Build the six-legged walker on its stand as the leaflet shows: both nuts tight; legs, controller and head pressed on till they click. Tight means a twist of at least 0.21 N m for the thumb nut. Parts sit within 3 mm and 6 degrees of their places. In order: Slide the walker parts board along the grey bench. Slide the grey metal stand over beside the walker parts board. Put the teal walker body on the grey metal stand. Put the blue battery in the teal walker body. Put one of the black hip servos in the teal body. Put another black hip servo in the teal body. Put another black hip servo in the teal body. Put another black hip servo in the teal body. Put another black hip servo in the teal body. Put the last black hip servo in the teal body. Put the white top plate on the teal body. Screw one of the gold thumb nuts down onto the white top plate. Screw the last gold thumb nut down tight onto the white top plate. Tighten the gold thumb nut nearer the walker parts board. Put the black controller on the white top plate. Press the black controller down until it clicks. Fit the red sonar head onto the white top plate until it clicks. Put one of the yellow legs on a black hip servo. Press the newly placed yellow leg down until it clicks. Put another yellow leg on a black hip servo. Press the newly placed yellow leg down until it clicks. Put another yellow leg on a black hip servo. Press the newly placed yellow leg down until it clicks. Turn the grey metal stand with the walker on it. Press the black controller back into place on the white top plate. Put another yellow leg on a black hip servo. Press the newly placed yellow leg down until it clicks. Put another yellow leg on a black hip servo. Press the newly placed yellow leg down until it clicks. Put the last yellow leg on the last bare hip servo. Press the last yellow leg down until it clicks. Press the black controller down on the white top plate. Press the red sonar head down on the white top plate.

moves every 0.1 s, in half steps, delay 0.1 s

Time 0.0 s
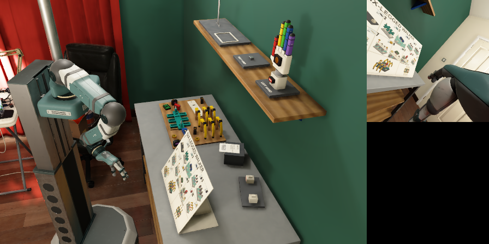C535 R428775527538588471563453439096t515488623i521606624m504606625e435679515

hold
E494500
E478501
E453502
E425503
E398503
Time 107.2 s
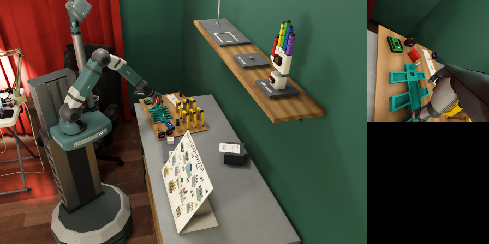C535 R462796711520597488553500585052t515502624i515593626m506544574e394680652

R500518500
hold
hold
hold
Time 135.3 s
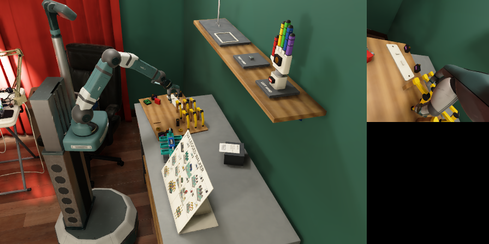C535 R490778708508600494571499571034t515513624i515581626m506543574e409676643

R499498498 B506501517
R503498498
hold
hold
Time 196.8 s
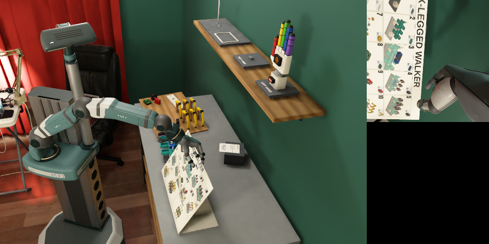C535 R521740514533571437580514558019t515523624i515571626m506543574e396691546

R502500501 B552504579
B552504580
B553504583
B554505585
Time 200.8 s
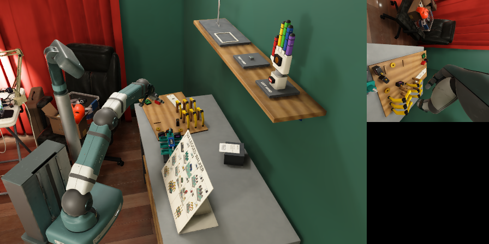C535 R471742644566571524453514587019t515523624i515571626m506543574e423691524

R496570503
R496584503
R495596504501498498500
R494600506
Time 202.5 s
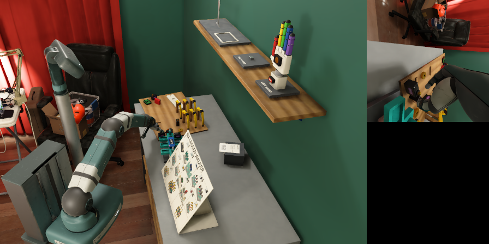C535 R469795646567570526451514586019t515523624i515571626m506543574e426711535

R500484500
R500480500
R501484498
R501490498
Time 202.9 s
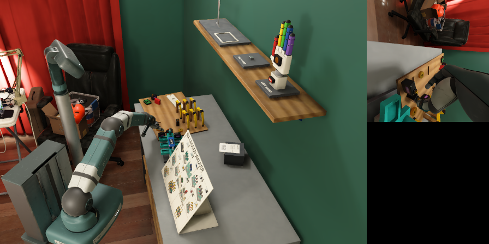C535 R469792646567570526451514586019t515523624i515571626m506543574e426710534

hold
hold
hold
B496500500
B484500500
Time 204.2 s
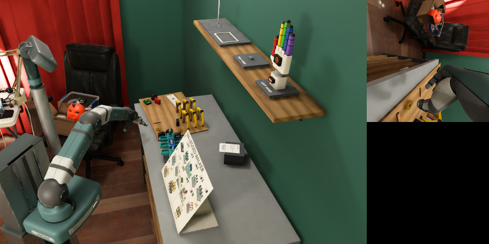C535 R442791658567570526452514586019t515523624i515571626m506543574e398709545

B526499510
B540499516
B550500521
R498500499 B553500524
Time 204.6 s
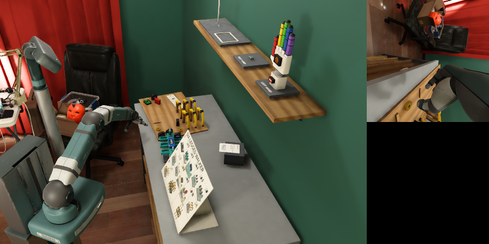C535 R444791657566570528449514585019t515523624i515571626m506543574e405709543

B548500523
B537500519
R497500501 B523499512
hold
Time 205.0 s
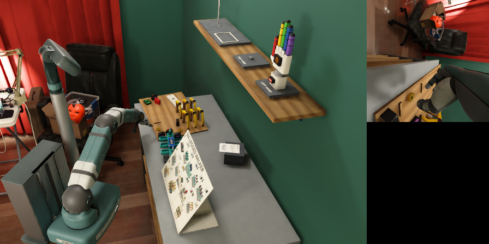C535 R451791655563570533443514581019t515523624i515571626m506543574e419709539

hold
R497498501
hold
hold
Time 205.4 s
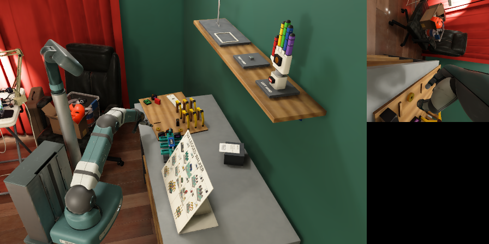C535 R451791655563570533442514580019t515523624i515571626m506543574e420709539

hold
hold
R516500491500502500500 B500500500
R533500484500506500500
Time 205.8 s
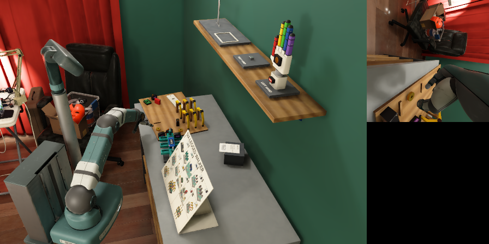C535 R452791655563570533442514581019t515523624i515571626m506543574e420709539

R548500477500508500500
R558500472500510500500
R561500472500510500500
R557504474500510500500
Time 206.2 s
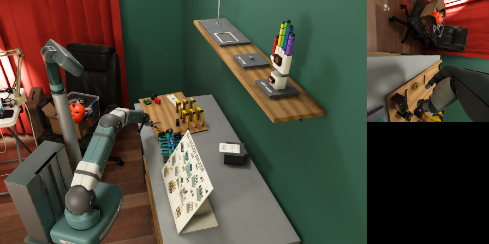C535 R461791651565570530447514584019t515523624i515571626m506543574e424707537

R537514482
R516524491
R504518498
R503506499
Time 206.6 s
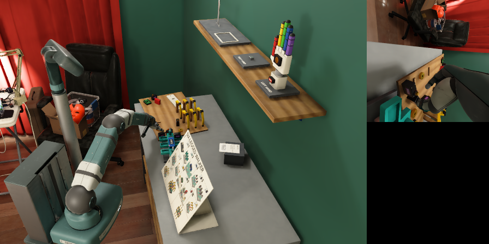C535 R469794647566570527450514586019t515523624i515571626m506543574e427707536

hold
hold
hold
R500512500
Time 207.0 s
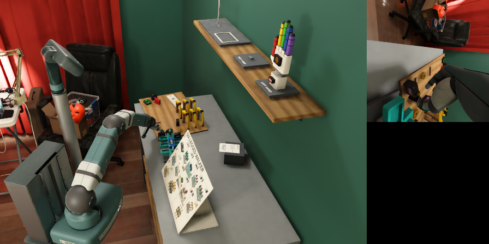C535 R469795647566570527451514586019t515523624i515571626m506543574e428708536

R503522499
R503530499
R501530498
R500526500
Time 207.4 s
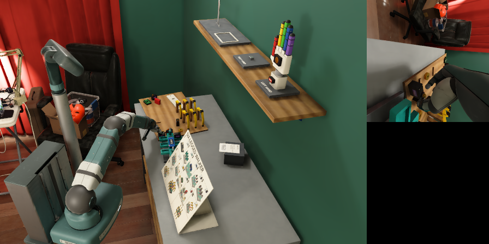C535 R469800647566570527451514586019t515523624i515571626m506543574e428710537

R500520500
R500514500
hold
hold
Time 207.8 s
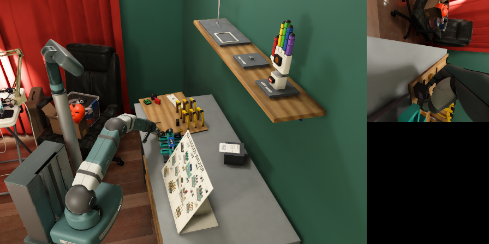C535 R470804647566570527451514586019t515523624i515571626m506543574e428713539

R498498499t500506500i500493500
hold
Ri500492499
Rt500505500i501492499
Rt500504500
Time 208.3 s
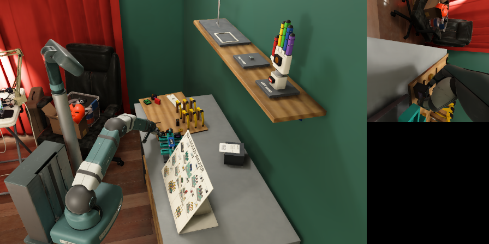C535 R469804647566570527451514586011t515528624i515564626m506543574e428713538

Rt500499500i500499500
Rt501507498i501494498m500500499
Rt501515495i502487495m500500497
Rt502520493i503482493
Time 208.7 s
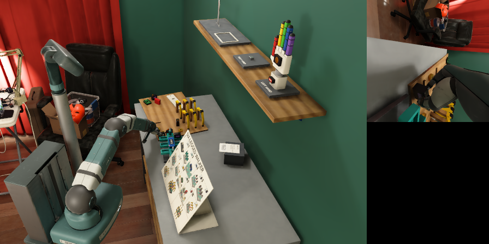C535 R469804647566570527451514586009t515529625i515561625m506543574e428713538

Rm500500497
Ri503482493m500500497
Rm500500497
Rm500500497
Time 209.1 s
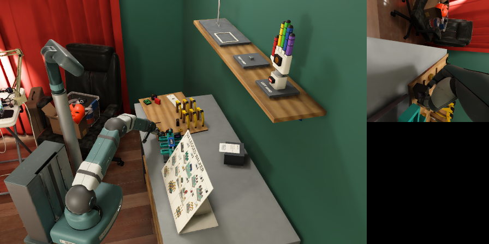C535 R469804647566570527451514586006t515531624i516560625m506544569e428713538

Rt502515496i503484495m500500497
R500500500498502503500t501511497i502488496m500500497
R502500501496506509500t501508498i502491497m500500497
R502500501494510513500t501506499i501493498m500500497
R502500501491512516500t501505499i501495499m500501498
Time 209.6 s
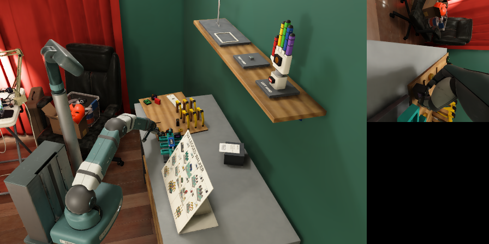C535 R469804647564573523453514587007t515530624i516560625m507544565e428714539

R503500502491516520500t501504499i500496499m500501500
R503500502491518520500i500497499m500500502
R503500502491520520500t501504499i500498499m500499503
R503500502491520520500t501503499m500499503
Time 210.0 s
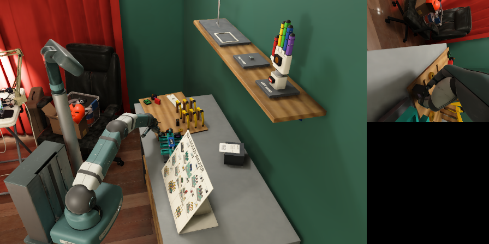C535 R469804647555583511461514591009t515529624i516561625m507544565e429717540

R502500504493518517500m500500503
R503500502495516514500i500498500m500500503
R503500502498512511500t501503500
R502500501497510508500
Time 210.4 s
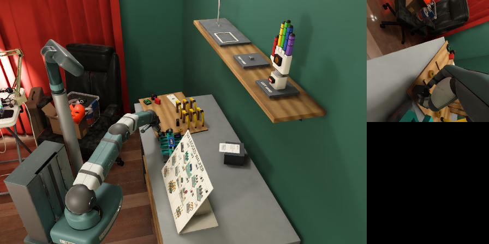C535 R470804647545589500472514595009t515529624i515562625m507544569e430723541

Rm500500501
hold
R501500498t500502499m500500501
hold
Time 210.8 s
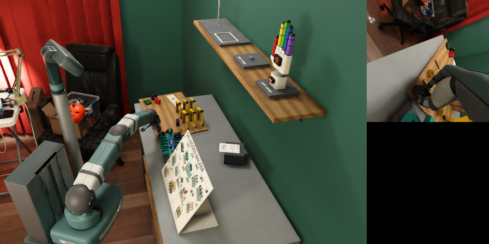C535 R470804647543590498475514596009t515529625i515562626m507544570e431725541

Rt501504499i501496499m499500501
Rt501510498i501490497
R500498500t502517495i503484494m500500498
R500490500t502520494i503481493m500500497
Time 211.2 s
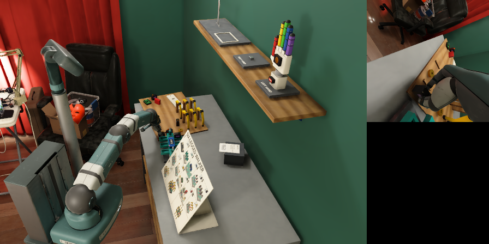C535 R470804647543590498474514596007t515530624i515561625m506543570e431725541

R500478500
R500460500m500500497
R500444500m500500497
R500426500m500500497
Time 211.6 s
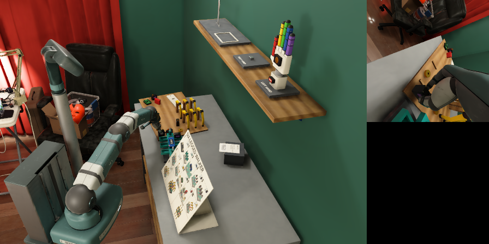C535 R470798647543590498474514596006t516531624i515561625m506544567e431722541

R502414497
R510408490m500501498
R521412476501502498500
R545438453501506498500
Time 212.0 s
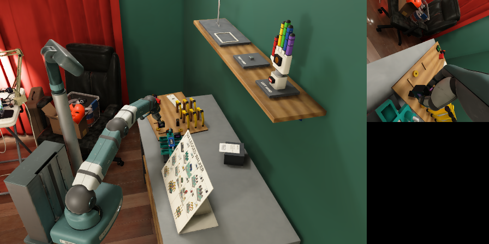C535 R471780646544590498475514596006t516531624i515561625m506544564e430714538

R563468429501508496500
R574490420501510496500
R574498417501510496500
R573508419501510496500
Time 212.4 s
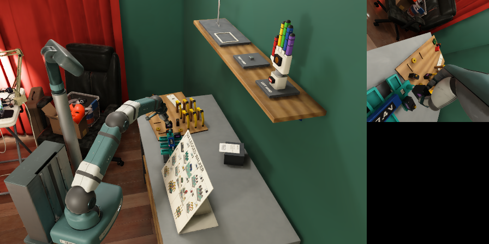C535 R484774631546589497481513597007t516531624i515561625m506545563e433699529

R568520426501510496500
R546544451499506497500
R522564479498502499500
R506562495
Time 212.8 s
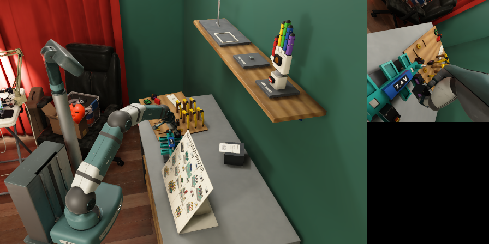C535 R496781619548588494487513598007t516531624i515561625m506545563e438693523

R504544498
R501522498
hold
R500500500
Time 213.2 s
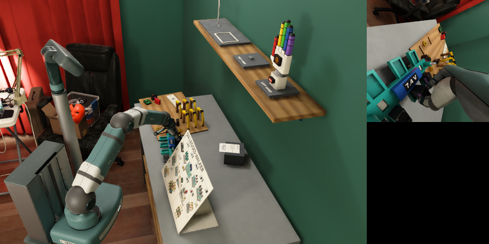C535 R496789618548587494487514598007t516531624i515561625m506545563e439697525

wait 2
R500504500508502498500
R501508498515506496500
R499512497512504496500
R498512499
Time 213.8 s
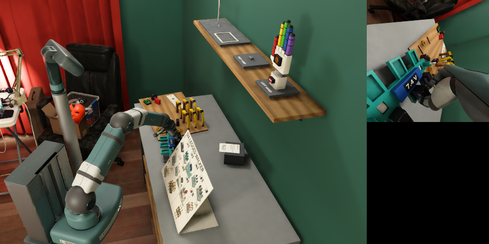C535 R497790618549587498489509599007t516531624i515561625m506545563e439696524

R500510500
R501506498
R501502496
R498500492
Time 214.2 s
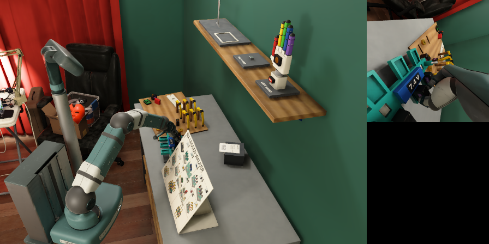C535 R497792618550587499490507599007t516531624i515561625m506545563e439697525

R496498495
R492500497499500502500t500517494i503480492m500500499
R496502499494500505500
R501504503488500506500
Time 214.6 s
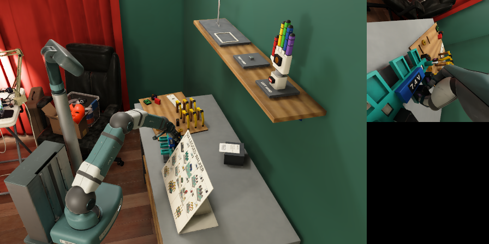C535 R496792618550587499490507599006t516532624i515561625m506545563e439696524

R504506505487500508500
R504506505488500506500
R501508503
R498510499
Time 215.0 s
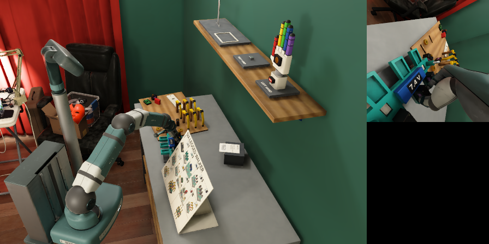C535 R497793618545589492489514598006t515531624i515561625m506545563e440700526

hold
hold
hold
Rt501509498i502490497
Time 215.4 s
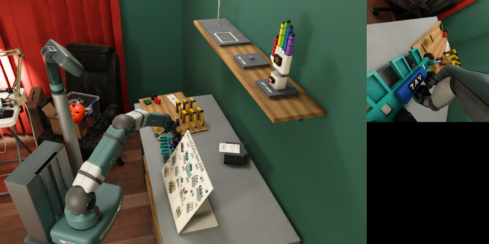C535 R497794618545589492489515598006t515531624i515561625m506545563e441701527

Rt501500500i500499500
Rt500498500i500502500
R497502501t500496500i500504500
Rt500496500i500504500
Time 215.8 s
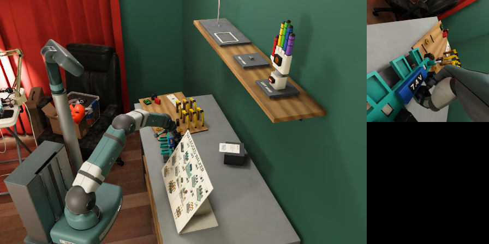C535 R496794618545589491489515598010t515529624i515563625m506545563e441701527

hold
Rt501499500i500503500m500500502
Rm500499506
Ri500502500
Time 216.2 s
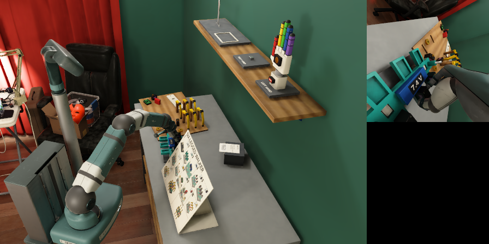C535 R496794618545589491489515598015t515526624i515567625m506544564e441701527

Rm500500505
R500490500m500501504
R500472500m500501504
R499454497t500488500i500511500m500500502
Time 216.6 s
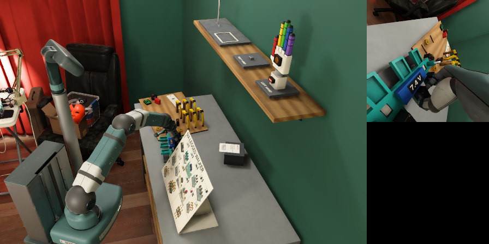C535 R496793619545589491489515598016t515526624i515568626m506544570e440701527

R495440494t500487500i500512500m500500502
R480446476502506504500m500500502
R458470449503512509500m500499502
R441490428506516512500
